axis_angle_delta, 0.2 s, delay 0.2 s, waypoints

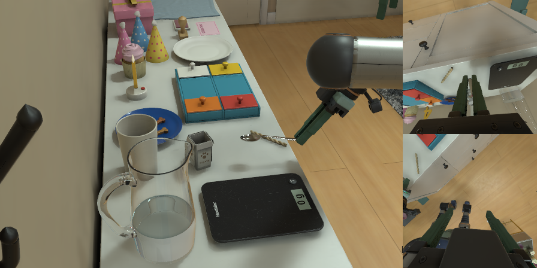R 388 -151 273, 0 0 -100, 0 -100 0, 80. L 429 176 64, 42 40 -81, -63 77 6, 8. Camera 100 989 679, 49 -65 -58, -81 -59 -1

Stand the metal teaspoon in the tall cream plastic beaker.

left position: 1.3 1.2 2.8; rotation: 0.45 0.31 -0.84 17.8; gripper: 0.6
